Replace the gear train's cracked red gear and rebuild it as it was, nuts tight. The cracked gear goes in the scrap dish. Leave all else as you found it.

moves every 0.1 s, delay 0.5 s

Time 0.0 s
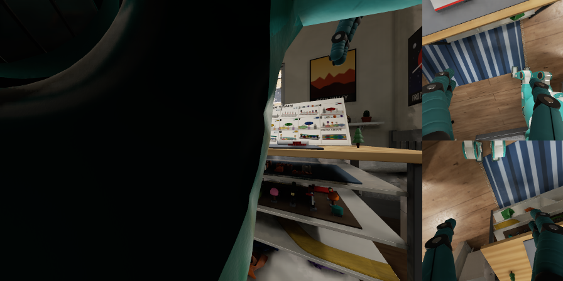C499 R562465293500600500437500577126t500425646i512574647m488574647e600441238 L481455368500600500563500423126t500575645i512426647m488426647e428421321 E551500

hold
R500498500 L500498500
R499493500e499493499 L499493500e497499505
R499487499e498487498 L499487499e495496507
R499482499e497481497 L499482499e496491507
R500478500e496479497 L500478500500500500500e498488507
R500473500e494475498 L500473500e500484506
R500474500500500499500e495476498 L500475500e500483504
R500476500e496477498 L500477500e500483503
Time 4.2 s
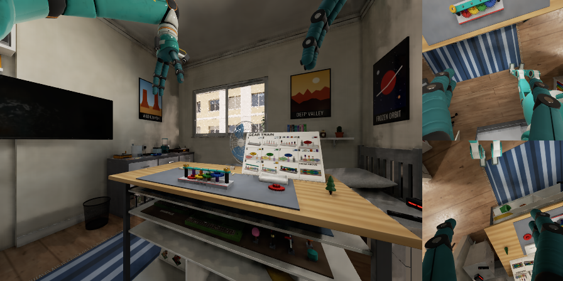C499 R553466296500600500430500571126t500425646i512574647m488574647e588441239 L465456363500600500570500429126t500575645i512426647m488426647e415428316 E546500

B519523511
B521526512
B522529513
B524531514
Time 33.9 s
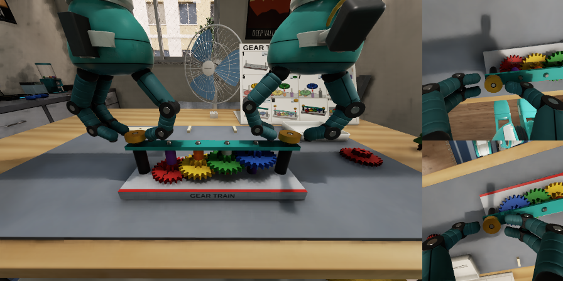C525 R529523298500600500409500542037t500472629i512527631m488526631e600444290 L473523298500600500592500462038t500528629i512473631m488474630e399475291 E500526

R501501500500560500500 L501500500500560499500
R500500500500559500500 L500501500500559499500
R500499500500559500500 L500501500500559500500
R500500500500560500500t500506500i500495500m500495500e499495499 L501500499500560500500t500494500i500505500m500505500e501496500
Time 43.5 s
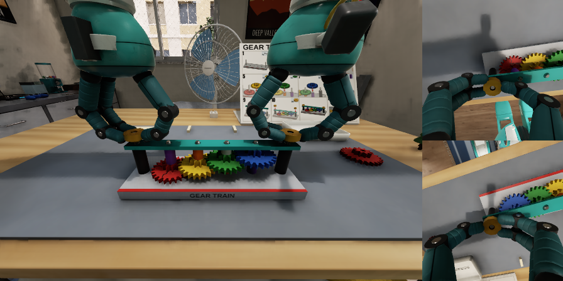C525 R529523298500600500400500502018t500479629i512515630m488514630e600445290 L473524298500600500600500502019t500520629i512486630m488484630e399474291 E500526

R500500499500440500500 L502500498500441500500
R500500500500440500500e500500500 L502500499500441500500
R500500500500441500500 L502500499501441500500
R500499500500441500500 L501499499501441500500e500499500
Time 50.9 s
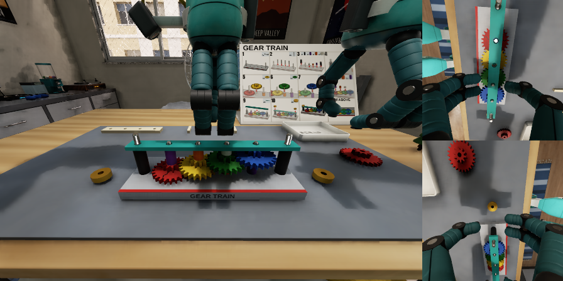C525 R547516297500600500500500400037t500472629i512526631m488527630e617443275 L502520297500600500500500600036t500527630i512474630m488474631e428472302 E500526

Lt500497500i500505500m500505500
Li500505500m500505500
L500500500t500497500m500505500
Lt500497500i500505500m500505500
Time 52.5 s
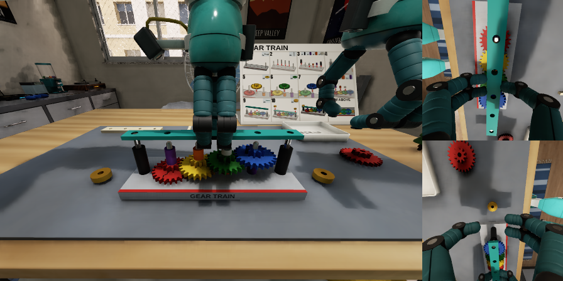C525 R547516297500600500500500400037t500472629i512526631m488527630e617443275 L502520297500600500501500600019t500520629i512484630m488485631e428472302 E500526

R470499502 L499510550
R461499502 L499513549
R457499501 L500516547
R460500500e464498523 L501520546
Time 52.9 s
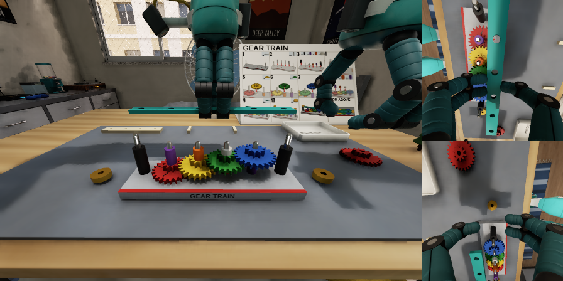C525 R545516297500600500500500400039t500472629i512527631m488527630e615443277 L501516310500600499501501600019t500520629i512485630m488485631e428469302 E500526

R467501500 L502522545
R477501500 L501521538
R485500499 L500518530
R493500499 L499514520
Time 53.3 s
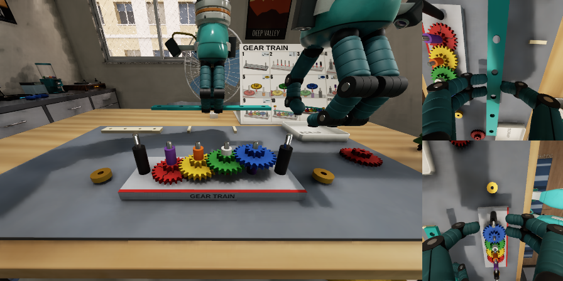C525 R529515298500600500500500400039t500471629i512528631m488528631e602443288 L501522331500600499501501600019t500520629i512485630m488485631e433470303 E500526

L500509512
L500505506
hold
L500500500501500500500
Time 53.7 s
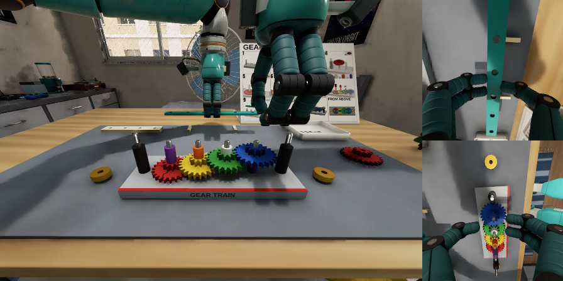C525 R518515298500600500500500400039t500471629i512528631m488528631e591442294 L501530348500600499501501600018t500520629i512485630m488485631e442473303 E500526

hold
hold
R499506500 L500504500
R498512500 L500509501
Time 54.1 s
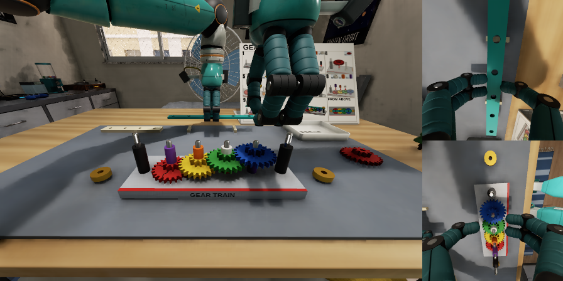C525 R518515298500600500500500400039t500471629i512528631m488528631e591442294 L501532351500600499501501600018t500520629i512485630m488485631e444474303 E500526

R499522500 L501514501499500500500
R500528500 L501516501
R500523500e499509503 L501514501
R500513500t500505500i500496500m500496500 L500509502t500498500i500502499
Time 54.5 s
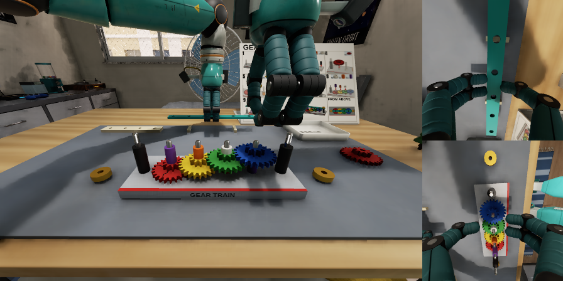C525 R518516298500600500500500400039t500471629i512528631m488528631e591443294 L501533351500600500501500600018t500520629i512485630m488485631e444474303 E500526

R500506500i500495500m500495500 L500504501500500500500t500499500i500501500m500501500
R500506499t500505500i500495500m500495500 Lt500501500i500499500m500499500
Ri500495500m500495500 Lt500502499i500498500m500497500
R500502500t500502500i500495500m500495500 Lt500503500i500496500m500496500
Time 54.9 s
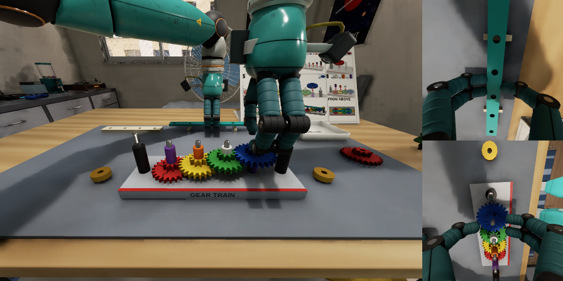C525 R518526298500600500500500400039t500471629i512528631m488528631e590448296 L501540352500600499501501600018t500520629i512485630m488485631e446477302 E500526

Rt500502500i500495500m500495500 Lt500505500i500495500m500495500
R500501500t500503500i500495500m500495500 Lt500506500i500492500m500491500
Rt500503500i500495500m500495500 Lt500504500i500493500
Rt500501500i500495500m500495500
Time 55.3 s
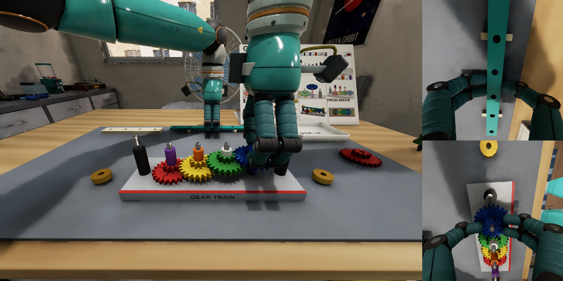C525 R517529297500600500500500400028t500477630i512522631m488522630e589450296 L501541352500600499501501600022t500522629i512483630m488483631e447478302 E500526

Rt500498500i500495500m500501500 Lm500498500
Rt500500499i500499500m500499500
Rt500503498i500499499m500499499 Lt500499500
Rt500505498m500497499
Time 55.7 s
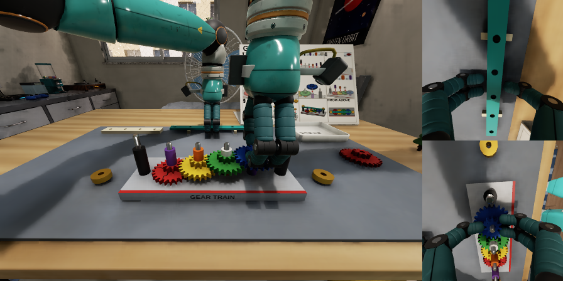C525 R517529298500600500500500400021t500479630i512517631m488517631e589450296 L501541352500600499501501600034t500527629i512477631m488476631e447478302 E500526

R500500500i500498499
R500495499
R500489499m500497499
R500481499
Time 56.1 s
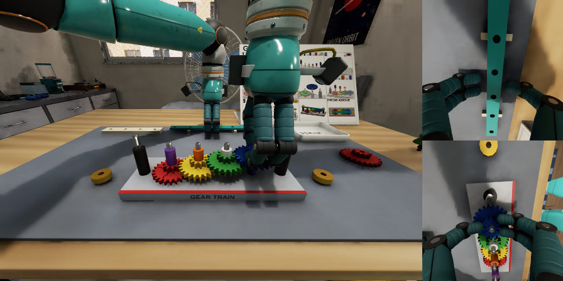C525 R517529297500600500500500400020t500478629i512516631m488516631e589450296 L501541352500600499501501600036t500527629i512474631m488474631e447478302 E500526

R500474499 L500499500
R502472501i500497499 L501494499
R507477505t500503499 L501486498
R517486514 L501474497
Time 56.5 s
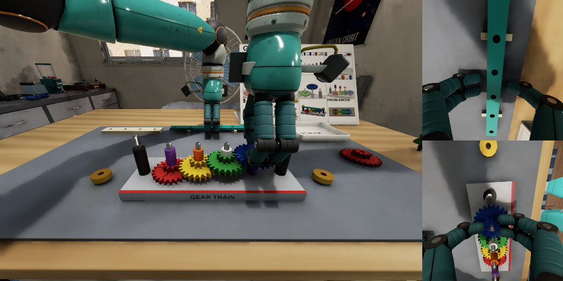C525 R517526297500600500500500400019t500479629i512516631m488516631e590449296 L501541352500600499501501600036t500527629i512474631m488474631e447478302 E500526

R526497522499500500500 L502464495t500502500i500498500m500498500
R534507529e526504487 L503458487
R538514532 L503460475
R537522530 L503468462
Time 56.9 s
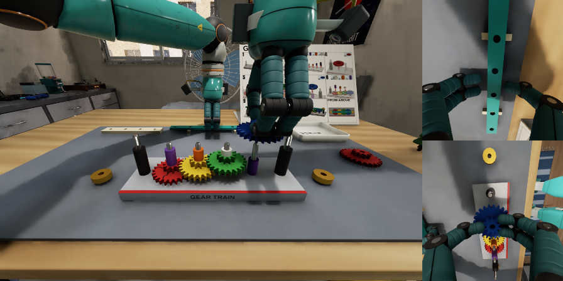C525 R519516298500600501500501400019t500479629i512516631m488516631e592443293 L501538352500600499501501600036t500527629i512474631m488474631e446476302 E500526

R533527527 L503478452
R527529523 L505490447
R520525519 L505497446499499500500
R513518513 L504501446
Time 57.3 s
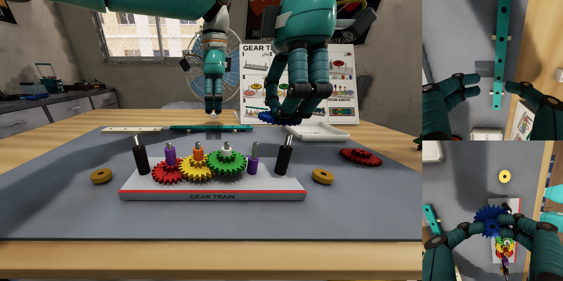C525 R534519311500600499500499400019t500479629i512515631m488516631e602445288 L502519344500600500501500600039t500528629i512473631m488472631e441468303 E500526

R508510507 L503502447
R503504503 L503502451499500500500
L504501459
L504500470
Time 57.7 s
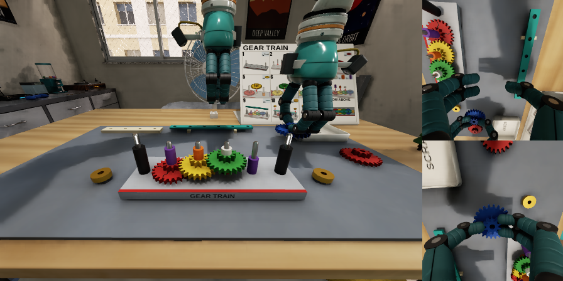C525 R545530321500600499500499400019t500479629i512515631m488516631e608452286 L504515321500600500500500600039t500529629i512472631m488472631e433467303 E500526

R500500500 L503500481
L501500491500500500500
hold
hold
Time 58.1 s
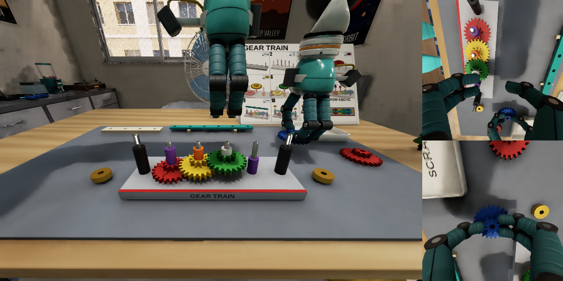C525 R546532322500600500500500400019t500479629i512515631m488516631e608453286 L506516304500600500500500600039t500529629i512472631m488472631e432469303 E500526

hold
R500504500 L500504499
R501508500 L500509498
R500514499 L501517498
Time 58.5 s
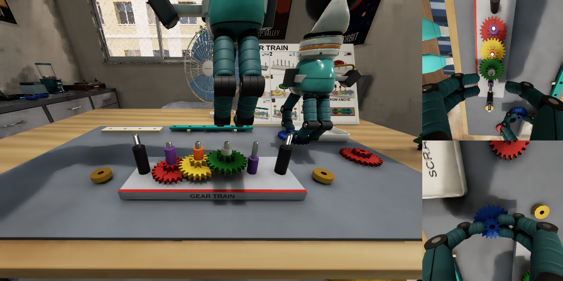C525 R546532322500600500500500400019t500479629i512515631m488516631e608453286 L506515298500600500500500600039t500529629i512472631m488472631e433469303 E500526

R498516499e497504503 L501523498
R498514500 L500527498
R500508501t500502500m500498499 L500525499
R501504500t500501500i500499500m500499500 L499518499
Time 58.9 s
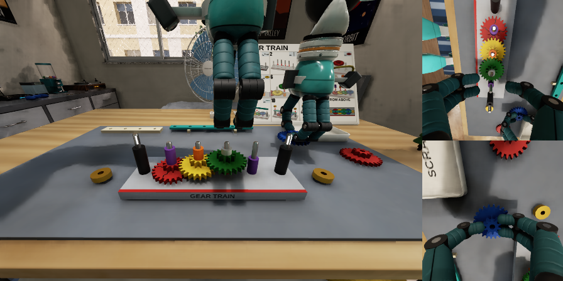C525 R546534322500600500500500400019t500479629i512515631m488516631e608454286 L506517298500600500500500600039t500529629i512472631m488472631e433470303 E500526

Rt500499500i500501500m500501500 L499510499t500495500i500504500m500505500
R500500500t500498499i500503500m500502500 L499506499t500494500i500505500
Rt500497500i500504500m500504500 L500504499i500505500m500506500
Rt500495500i500505500m500505500 L500502500i500505500m500506500
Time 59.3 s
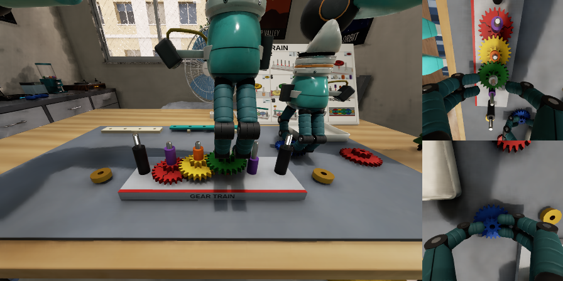C525 R546540322500600500500500400019t500479629i512515631m488516631e607456287 L506528297500600500500500600039t500529629i512472631m488472631e432476302 E500526

Rt500495500i500508500m500508500 L500502500i500505500m500506500
Rt500497500m500507500 Lt500498500i500505500m500506500
L500502499t500503500i500505500m500505500
Li500505500m500505500
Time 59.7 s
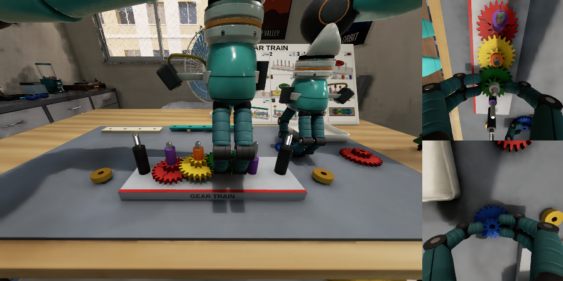C525 R546540322500600500500500400023t500477629i512518631m488517631e607456287 L506531297500600500500500600030t500524629i512476631m488477631e432478302 E500526

Li500505500m500499500
Li500505500m500499500
Li500505500
Li500505500
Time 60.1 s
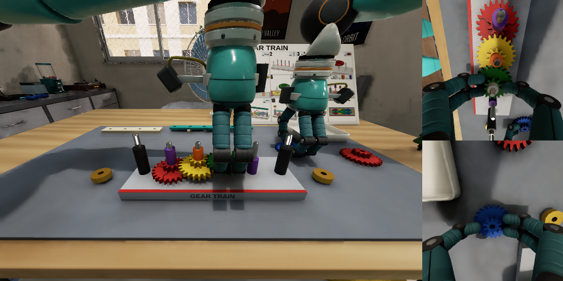C525 R546540322500600500500500400035t500473629i512525631m488525631e607456287 L506532297500600500500500600023t500523629i512482631m488483631e432478302 E500526

Lt500496500i500499500m500501500
Lt500494499i500500499m500502499
L500499501
L500495500t500495499i500503499m500502499
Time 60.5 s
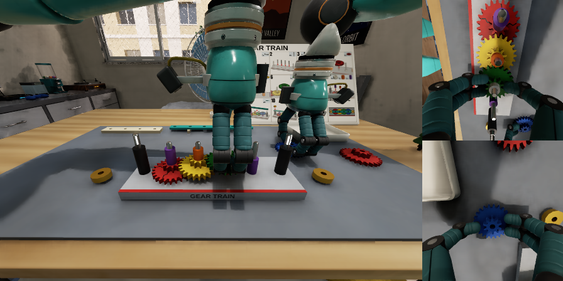C525 R546540322500600500500500400036t500473629i512525631m488526631e607456287 L506532297500600500500500600023t500525629i512487630m488484630e432478302 E500526

L500487500i500504499
L501477499m500502500
R500498500 L500472499t500498499m500501500
R500492500 L498471501
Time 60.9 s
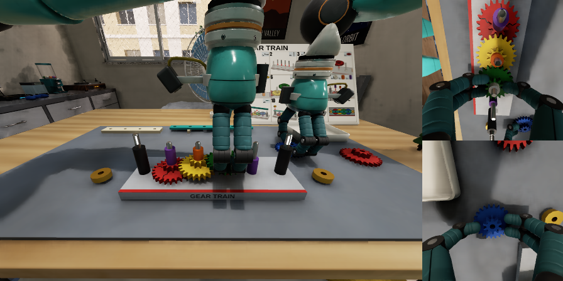C525 R546540322500600500500500400036t500473629i512526631m488526631e607456287 L506531297500600500500500600020t500523629i512486630m488485630e432478302 E500526

R499482500 L492475506
R497470500 L485483511
R492462497t500498500i500502500m500502500 L475491516
R483458492 L466498523
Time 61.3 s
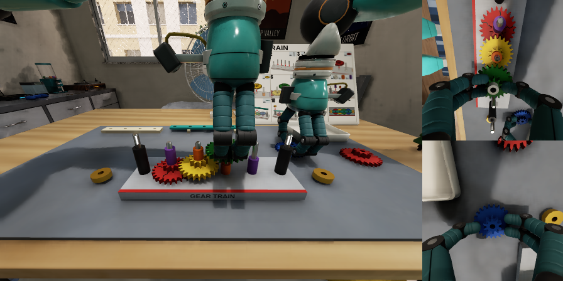C525 R546539322500600500500500400036t500473629i512525631m488526631e607456287 L506523296500600500500500600020t500522629i512486631m488485630e432474302 E500526

R472463486e487480505 L460503526
R459474480e475484513 L456507527
R452487476e469489517 L455511527
R451496476 L456516526
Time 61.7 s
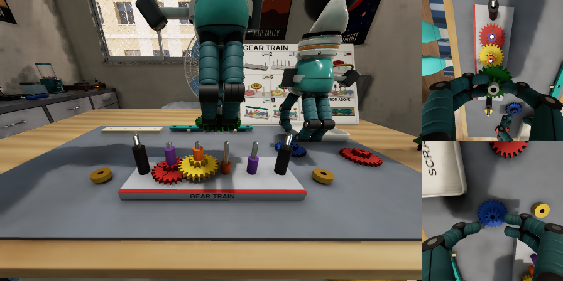C525 R544528321500600500500500400036t500472629i512526631m488526631e608451286 L500515301500600500500500600020t500522629i512487631m488485630e426469302 E500526

R451500477 L459519525
R449501476 L461522523
R451499477 L465521520
R457498479e460496510 L472520517
